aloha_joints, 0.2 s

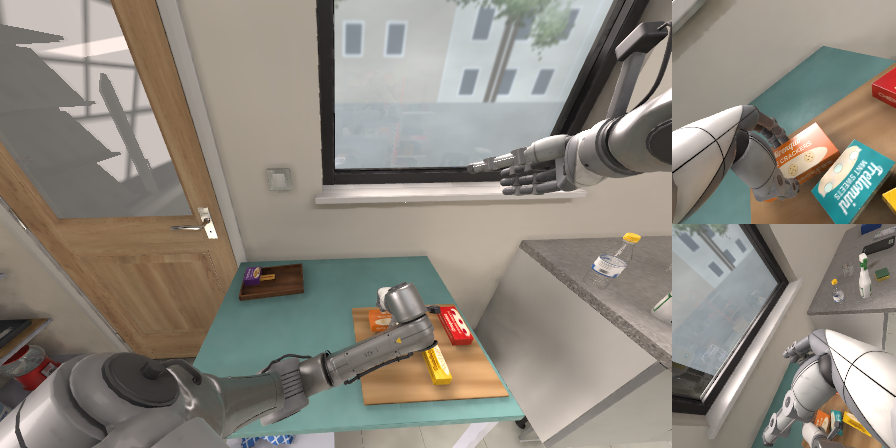R joints 83 47 -31 110 -119 91 -44, 609 -3 565, 36 82 -43, 78 -52 -34, 104, tips 9 -10 133, 25 112 135, 7 113 135, -11 113 131. L joints 26 9 -35 98 -13 -102 70, 624 129 53, 0 -1 -100, -84 -55 0, 53, tips 13 -16 134, 25 -85 135, 7 -85 135, -11 -44 66. Torso joints 770. Base. Camera 134 44 691, 74 43 -52, 50 -87 0
[0.458, 0.155, -0.618, 1.715, -0.227, -1.779, 1.222, 0.51, 0.013, -0.016, 0.134, 0.025, -0.085, 0.135, 0.007, -0.085, 0.135, -0.011, -0.044, 0.066, 1.448, 0.821, -0.549, 1.916, -2.074, 1.580, -0.768, 1.00, 0.009, -0.010, 0.133, 0.025, 0.112, 0.135, 0.007, 0.113, 0.135, -0.011, 0.113, 0.131, 0.770, 0.000, 0.000, 0.000]

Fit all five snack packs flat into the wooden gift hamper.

[0.481, 0.153, -0.606, 1.747, -0.217, -1.828, 1.203, 0.37, 0.014, -0.032, 0.132, 0.025, -0.077, 0.134, 0.007, -0.077, 0.134, -0.011, -0.045, 0.063, 1.446, 0.822, -0.549, 1.918, -2.075, 1.580, -0.767, 1.00, 0.009, -0.010, 0.133, 0.025, 0.112, 0.135, 0.007, 0.113, 0.135, -0.011, 0.113, 0.131, 0.770, 0.000, 0.000, 0.000]
